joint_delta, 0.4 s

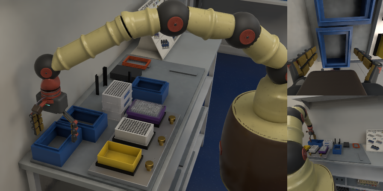R joints -11 53 16 49 0 62 116, 810 150 934, 0 0 -100, -97 25 0, 129. Torso joints 262. Base. Camera 443 1133 1752, 5 -84 -53, -100 -8 3

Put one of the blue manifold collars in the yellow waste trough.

R500505502499499494500475 B500500500
